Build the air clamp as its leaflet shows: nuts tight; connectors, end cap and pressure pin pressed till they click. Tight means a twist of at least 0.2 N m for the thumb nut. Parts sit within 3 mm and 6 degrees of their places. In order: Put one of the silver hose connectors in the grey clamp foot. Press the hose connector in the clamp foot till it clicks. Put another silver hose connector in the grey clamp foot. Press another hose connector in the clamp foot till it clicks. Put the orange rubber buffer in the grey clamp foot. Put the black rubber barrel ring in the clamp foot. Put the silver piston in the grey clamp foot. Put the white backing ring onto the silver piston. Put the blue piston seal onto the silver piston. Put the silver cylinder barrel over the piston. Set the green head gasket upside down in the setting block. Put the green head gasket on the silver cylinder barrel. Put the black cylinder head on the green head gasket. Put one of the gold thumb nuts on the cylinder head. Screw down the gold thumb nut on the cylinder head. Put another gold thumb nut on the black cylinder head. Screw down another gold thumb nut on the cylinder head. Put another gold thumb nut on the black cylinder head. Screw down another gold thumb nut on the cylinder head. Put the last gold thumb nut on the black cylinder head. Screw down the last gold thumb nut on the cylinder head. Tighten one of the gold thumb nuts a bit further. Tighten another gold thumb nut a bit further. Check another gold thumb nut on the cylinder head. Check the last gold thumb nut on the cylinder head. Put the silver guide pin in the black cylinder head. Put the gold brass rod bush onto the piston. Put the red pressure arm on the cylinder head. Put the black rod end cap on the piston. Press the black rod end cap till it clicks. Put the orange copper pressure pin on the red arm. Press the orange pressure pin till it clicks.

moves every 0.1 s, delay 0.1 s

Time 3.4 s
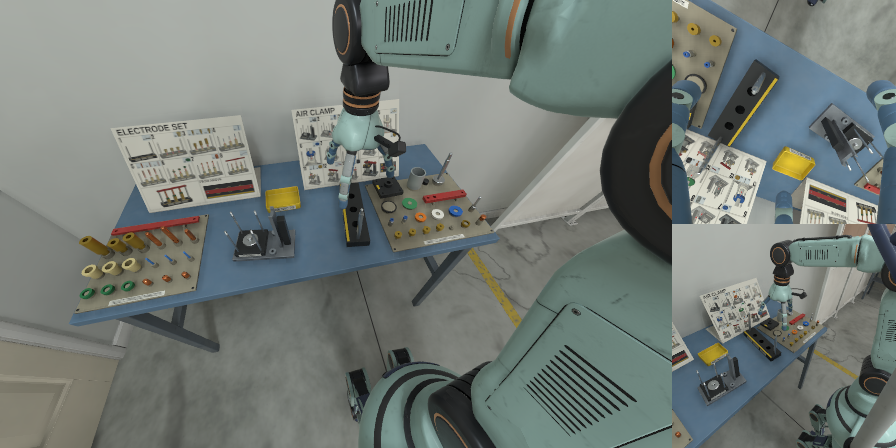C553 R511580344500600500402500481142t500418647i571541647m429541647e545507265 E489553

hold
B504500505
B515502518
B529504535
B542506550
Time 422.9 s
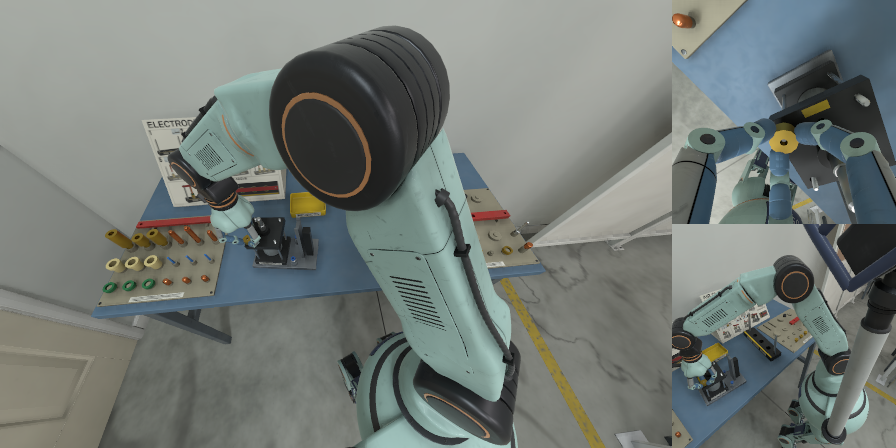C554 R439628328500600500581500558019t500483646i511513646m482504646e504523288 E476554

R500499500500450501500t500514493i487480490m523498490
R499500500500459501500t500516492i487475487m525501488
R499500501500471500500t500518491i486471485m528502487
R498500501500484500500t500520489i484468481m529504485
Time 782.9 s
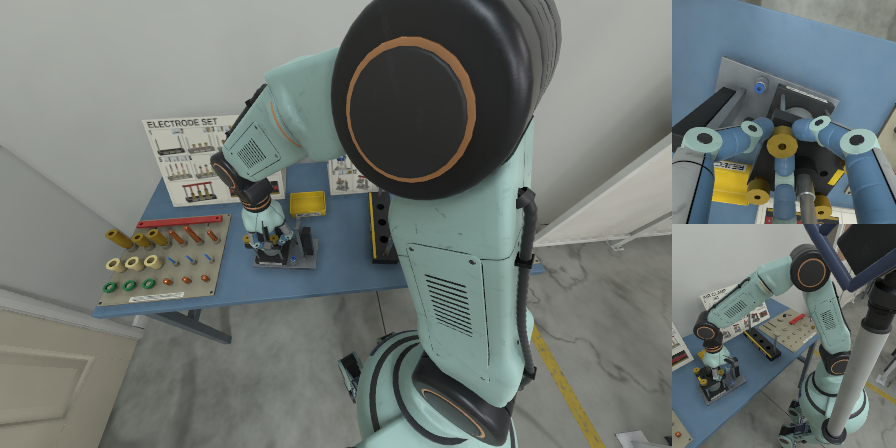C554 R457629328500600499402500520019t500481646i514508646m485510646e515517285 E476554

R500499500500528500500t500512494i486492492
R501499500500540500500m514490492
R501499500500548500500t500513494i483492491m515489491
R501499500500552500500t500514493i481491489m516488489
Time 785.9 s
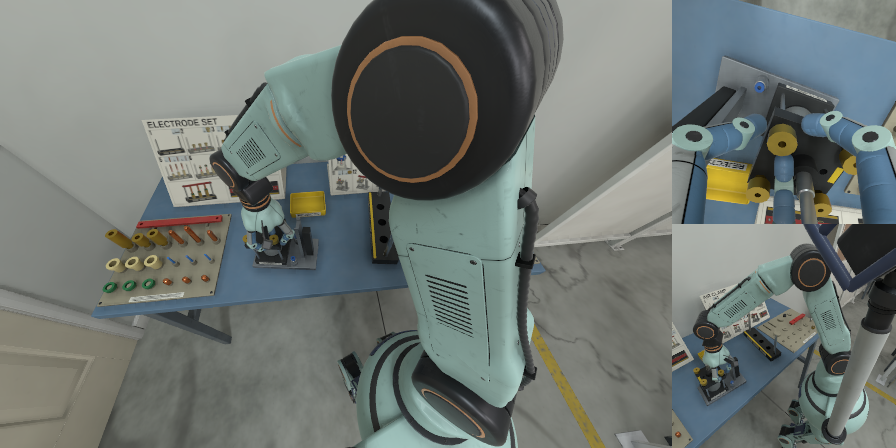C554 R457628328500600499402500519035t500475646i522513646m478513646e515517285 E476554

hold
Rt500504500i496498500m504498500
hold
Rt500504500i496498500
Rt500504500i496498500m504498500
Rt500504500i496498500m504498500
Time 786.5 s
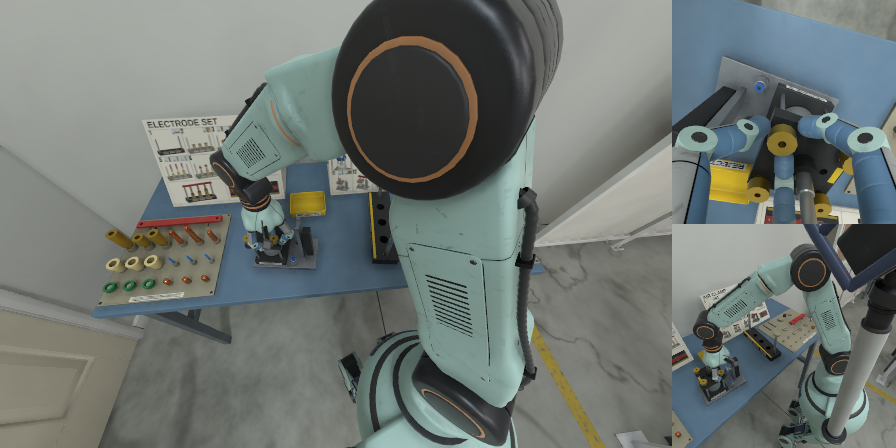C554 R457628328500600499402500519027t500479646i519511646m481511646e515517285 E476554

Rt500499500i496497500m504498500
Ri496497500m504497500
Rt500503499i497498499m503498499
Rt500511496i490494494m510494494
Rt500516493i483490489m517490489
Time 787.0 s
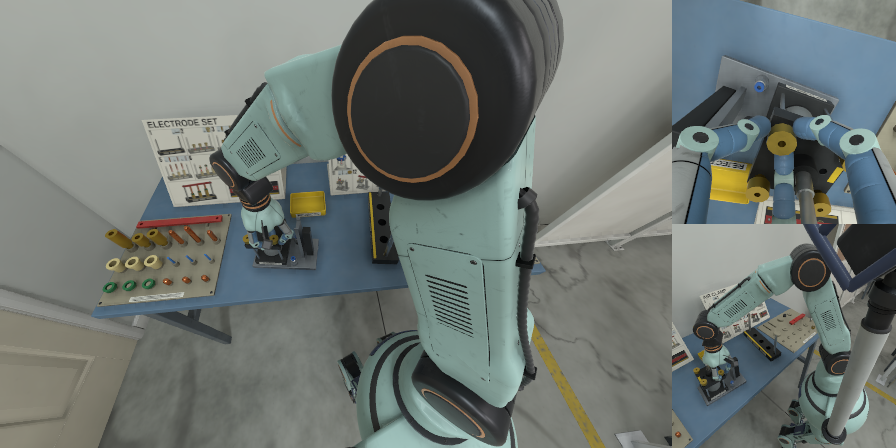C554 R457628328500600500402500519021t500479647i515509647m484509647e515517285 E476554

Rt500517492i481489487m520489487
Ri481489488m519489488
R500499500500502500500i481490489
R500499500500514500500
R500499499500528500500m518488489
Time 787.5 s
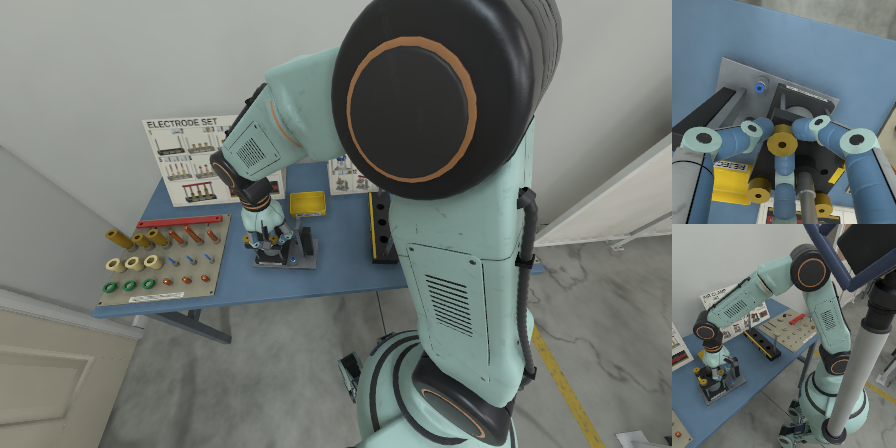C554 R457628328500600499403500523019t500481646i514508646m486509646e515517285 E476554

R501499499500540500500
R501499499500549500500
R500499499500552500500
R500500499500551500500
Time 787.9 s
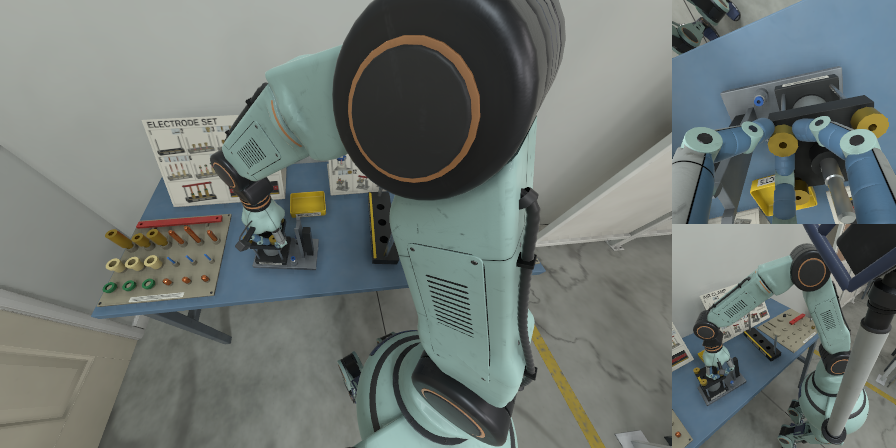C554 R458628327500600500444500583019t500482646i514509646m485510646e516517285 E476554

R500500499500541500500
R500499499500530500500
R500499499500516500500
R500499499500505500500
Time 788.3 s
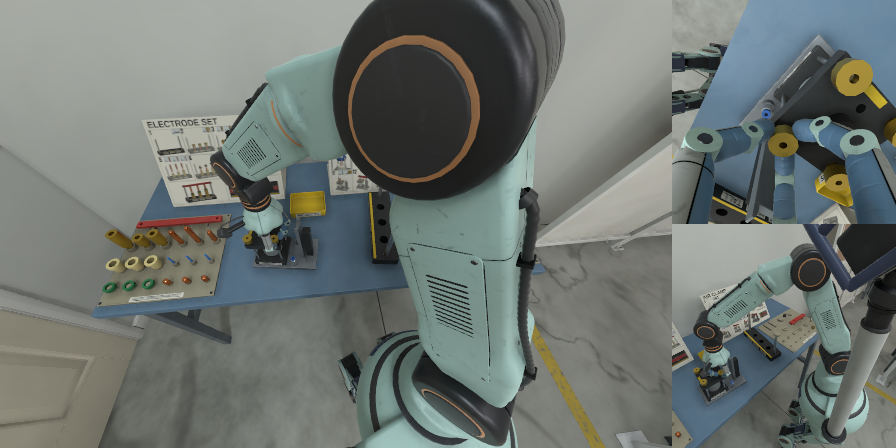C554 R458628328500600500486500599019t500482646i514509646m485509646e515517285 E476554

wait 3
Rt500507497i490494495m510494495
R500500499t500499500i499500500m501500500
Rt500498500i502501500m498501500
R501500499t500496500i504502500m497502500
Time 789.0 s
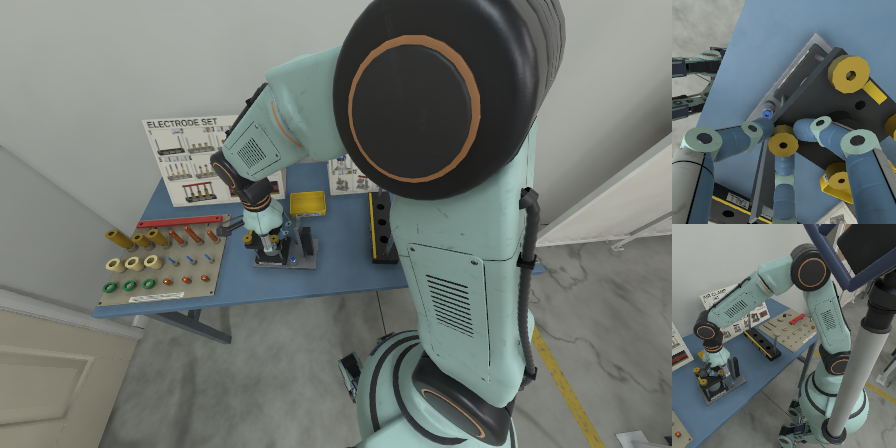C554 R458628328500600500488500599021t500481646i515510647m484510647e515517285 E476554

Rt500494500i507503500m495503500
Ri507503500m494502500
Ri504501500m496501500
hold
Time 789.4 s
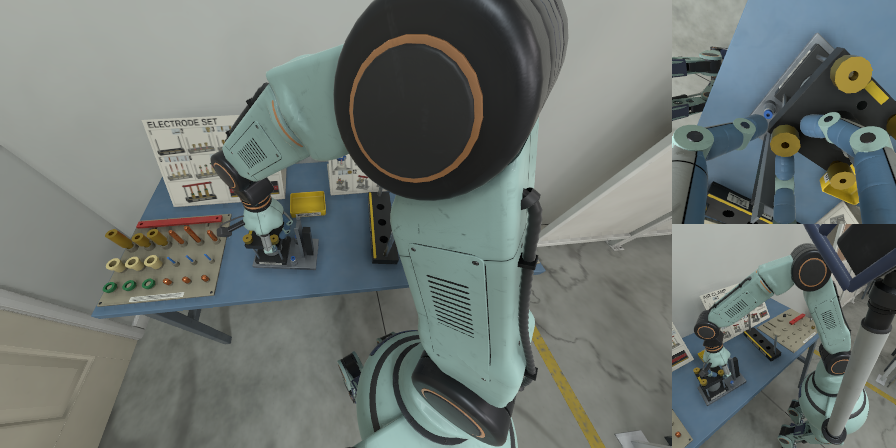C554 R458628327500600500488500599034t500475646i522513647m478513647e516516285 E476554

R500500500500488500500
R500501500500466500500
R500501500500450500500
R500500500500446500500
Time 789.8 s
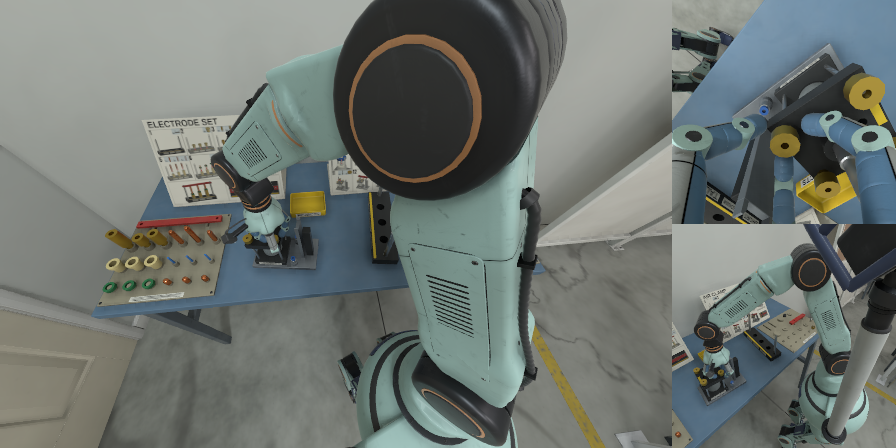C554 R458628327500600500455500589035t500475646i522513647m477513647e516516285 E476554

R499499500500445500500
R499499500500445500500
R500500500500458500500
R500500500500480500500
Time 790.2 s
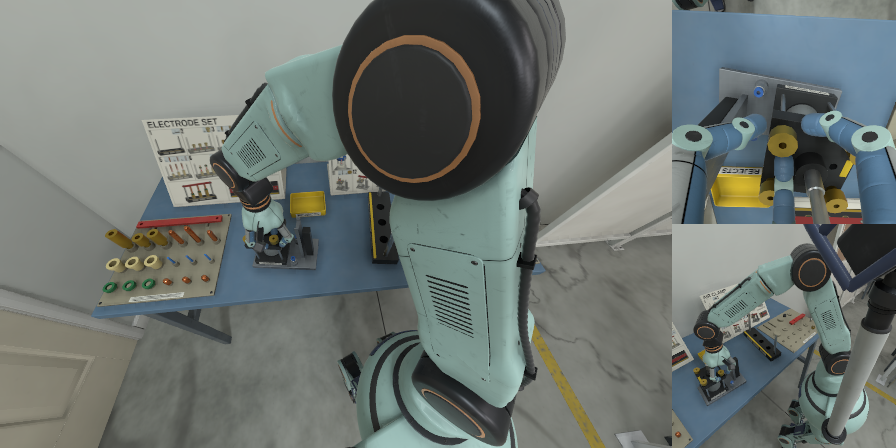C554 R458628327500600500404500529035t500475646i522513647m477513647e515517285 E476554

hold
hold
R500500500500500500500t500504500i496498500m504498500
hold
Rt500504500i496498500m504497500
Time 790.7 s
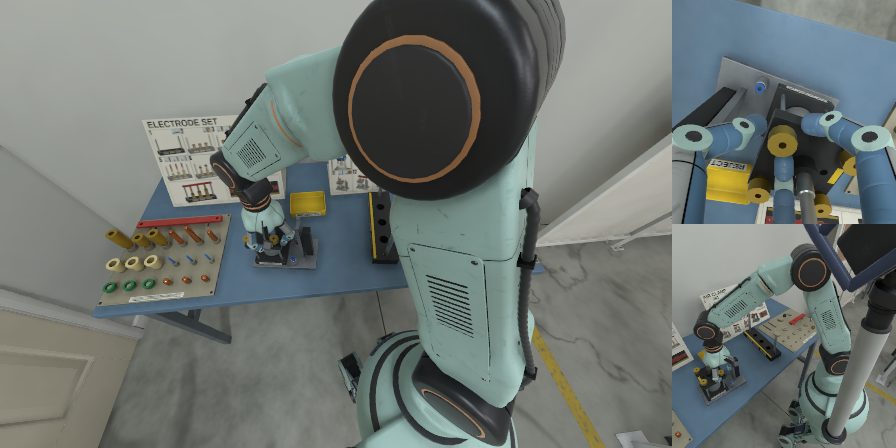C554 R458628327500600500402500519031t500477646i521512647m479512647e515516285 E476554

Rt500504500i496498500m505497500
Rt500504500i496498500
Rt500504501i496497500m505497500
Rt500499500i496497500m500500499
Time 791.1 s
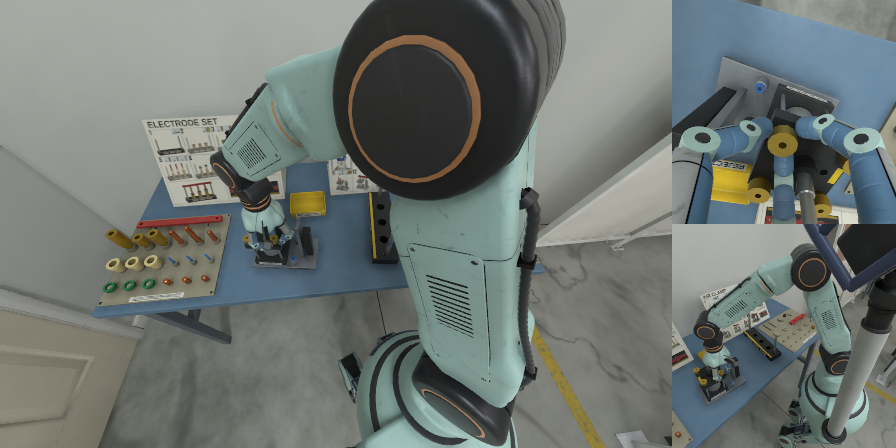C554 R458628327500600500402500519023t500481646i517510647m483510647e515516285 E476554

Rt500501500i499499500m502499499
R500500500500502500500t500507497i492496496m510495496
R500500500500514500500t500512495i487492492m516491492
R500500500500528500500t500512494i486492491m516491491
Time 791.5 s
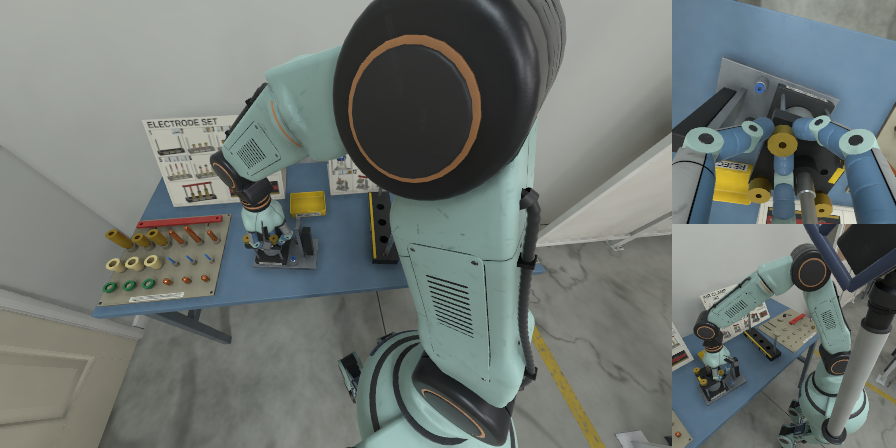C554 R458628327500600500404500528018t500482646i515508646m485509647e516516285 E476554

R500500500500540500500i486493492
R500500500500548500500t500512494i485493491m515489491
R500499500500552500500t500513494i483492491m517488490
R500499499500551500500t500515493i481491489m518487489
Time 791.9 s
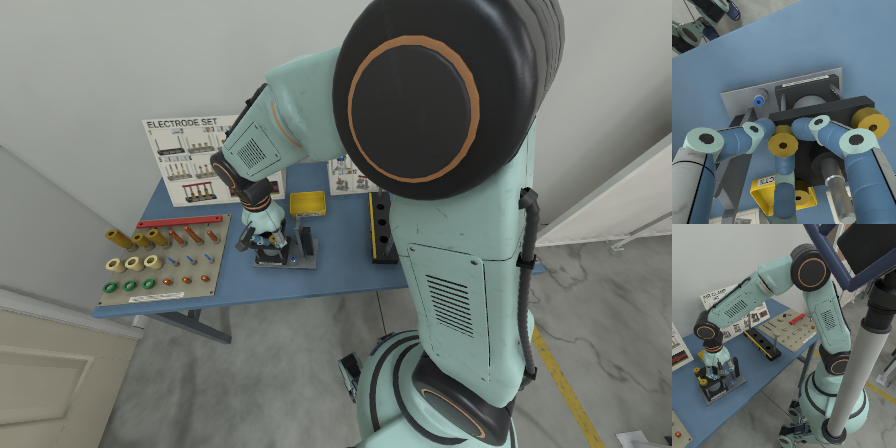C554 R458628328500600500443500582018t500483646i514508646m485509646e515517285 E476554

R500499499500542500500i480490488m519486487
R500499499500531500500
R500499499500516500500
hold
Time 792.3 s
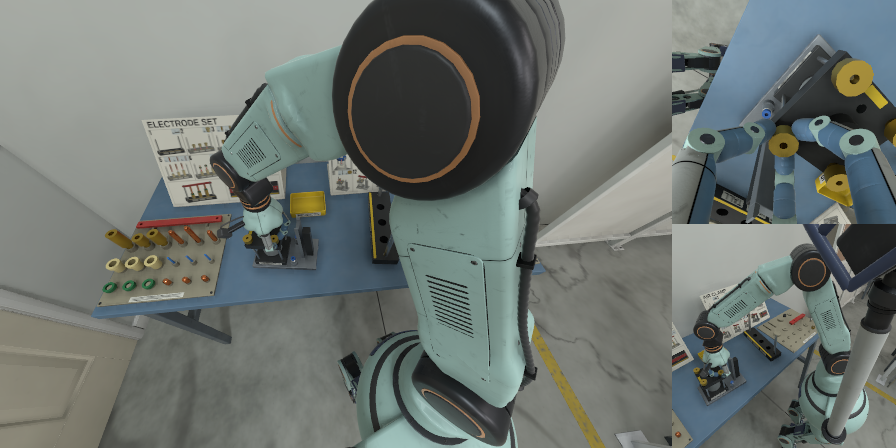C554 R458628327500600500487500599017t500484646i514508646m485509646e515517285 E476554

hold
Rt500511494i485492491m515489491
Rt500504499i495497498m505496498
R501500499t500499500i501500500m499500500
Rt500497500i503501500m497501500
Rt500495500i504502500m496502500
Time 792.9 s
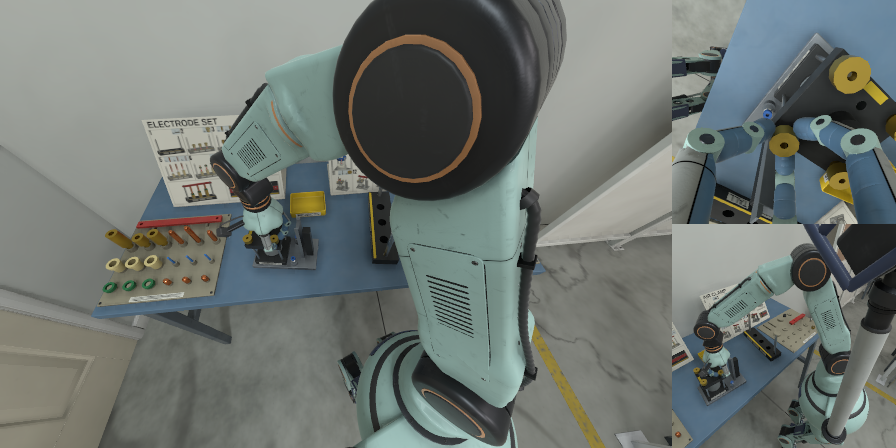C554 R458628327500600500488500599021t500482646i516509647m484511647e516516285 E476554

R500500500t500492500i506504499m493503499
Rt500494501i506503500m495502500
Rt500497500i503502500m497501500
R500500500500497500500
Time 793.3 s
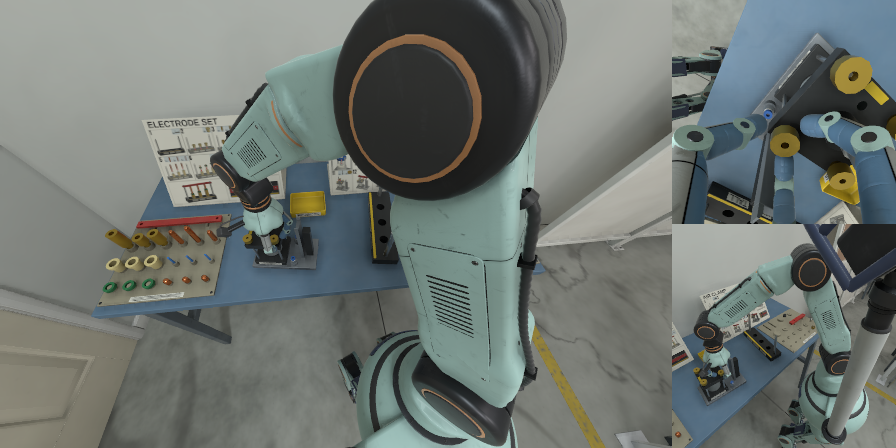C554 R458628327500600500487500599035t500475647i522513646m478513647e516516285 E476554

R500500500500477500500
R500500500500456500500
R500499500500447500500
R500499501500446500500
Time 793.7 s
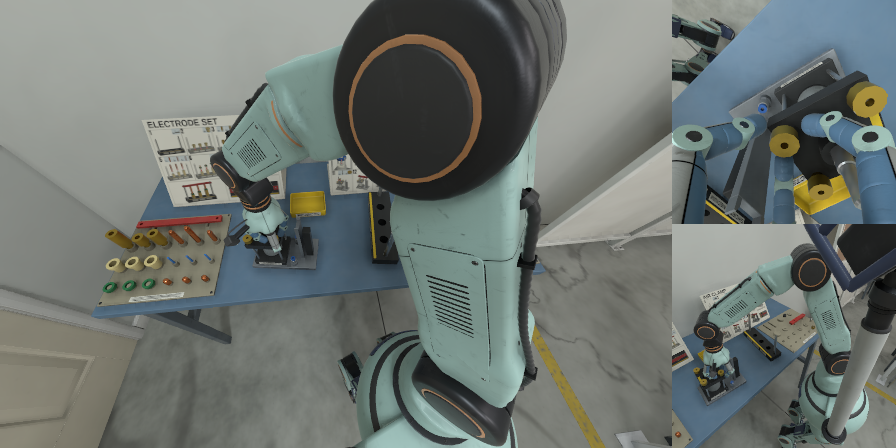C554 R458628327500600500446500584035t500475646i522513646m478513647e516516285 E476554

R500500501500444500500
R500501500500449500500
R500500500500468500500
R500500500500489500500
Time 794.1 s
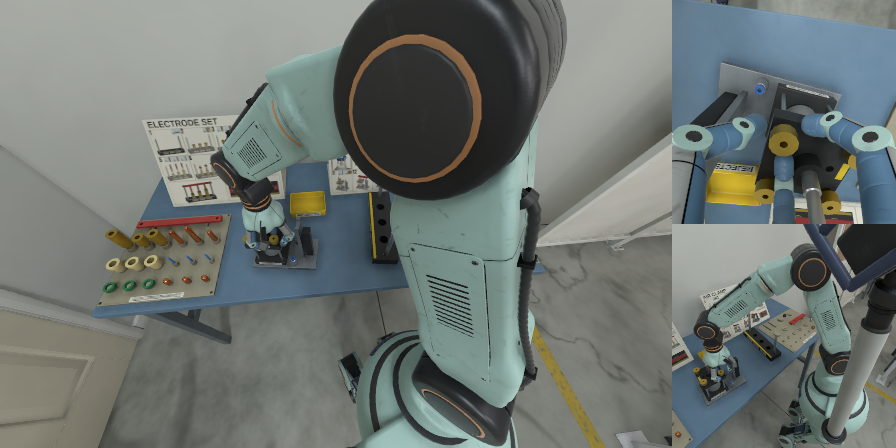C554 R458628328500600500403500523035t500475646i522513646m478513647e516516285 E476554

hold
hold
Rt500504500i497498500m504497500
hold
Rt500504500i496498500m505497500
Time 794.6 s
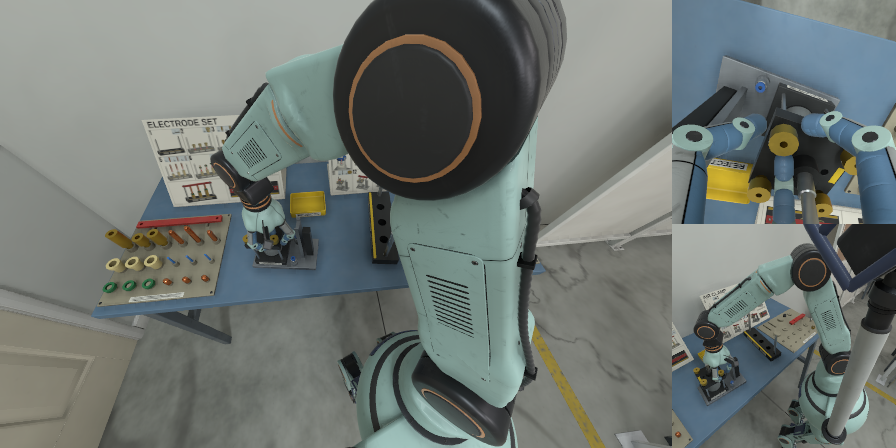C554 R458628328500600500402500519033t500475646i521513646m478512647e516516285 E476554

Rt500504500i496498500m505498500
Rt500504500i496498500m505498500
Rt500504500i496498500m501500499
Rt500499500i496497500m500500499
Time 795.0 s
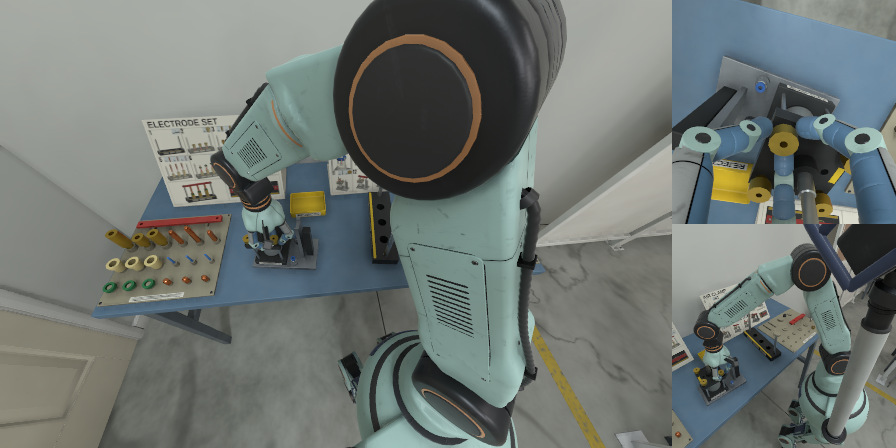C554 R458628328500600500402500520023t500480647i517510646m483510647e516516285 E476554

Rt500504498i496497498m507496497
Rt500510496i489493494m515492494
R500500500t500512495i487492492m517490492
hold
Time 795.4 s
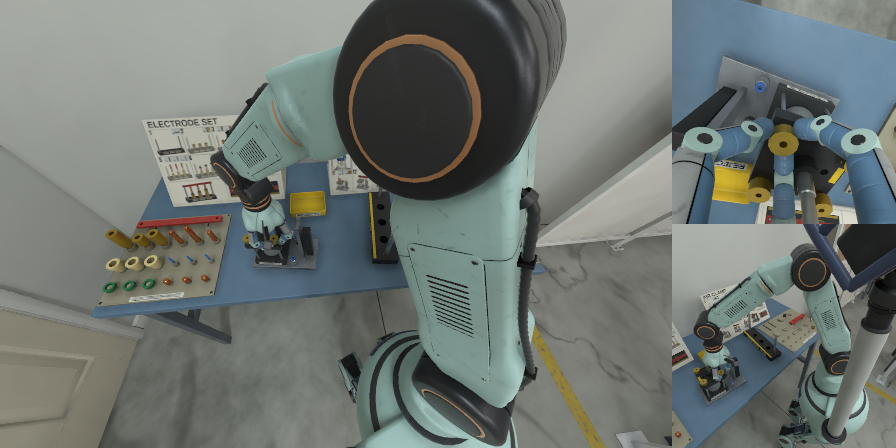C554 R458628328500600500402500520020t500482646i515509646m484509647e516516285 E476554

Rm515491492
R500500500500507500500
R500500500500521500500
R499500500500534500500
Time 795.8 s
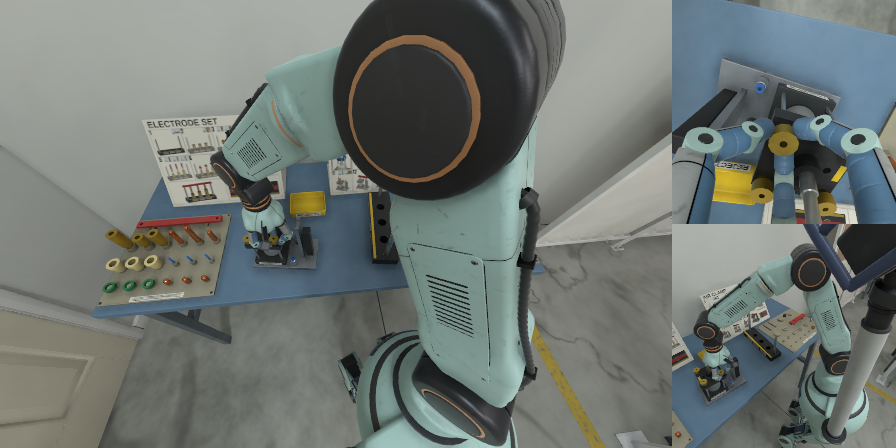C554 R458628328500600500404500528019t500482646i516508646m485509647e516516285 E476554

R499500499500545500500
R499499499500550500500t500513494i484494492m515489491
R500499499500553500500t500514493i482493490m517488489
R500500499500547500500t500516492i481492489m519487488
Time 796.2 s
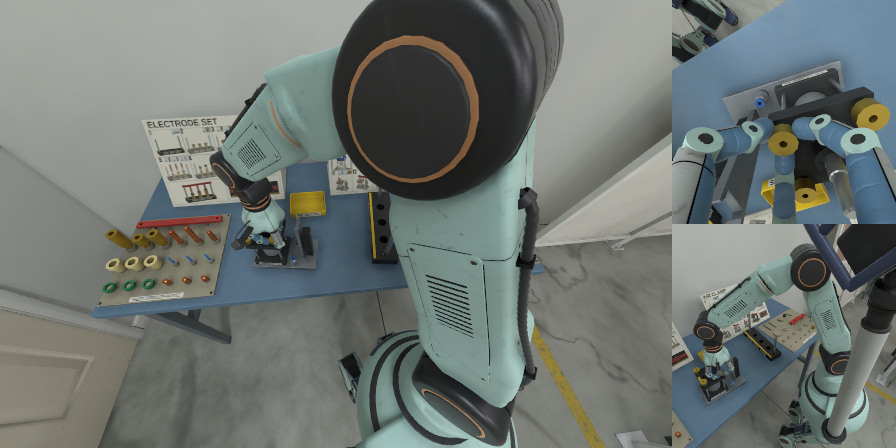C554 R458628328500600500443500582019t500482646i515508646m485509647e515517285 E476554

R500500499500537500500i481491489
R500500499500523500500t500515493
R500500499500510500500
hold
